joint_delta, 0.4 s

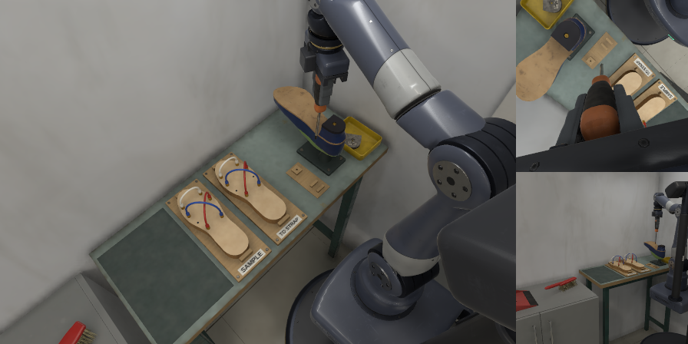R joints 16 5 67 0 109 105, 376 -88 354, 0 0 -100, -86 51 0, 29. Torso joints 427. Base. Camera 56 363 884, 43 -35 -83, -70 -71 -7

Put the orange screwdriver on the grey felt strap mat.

R447486513498501387471
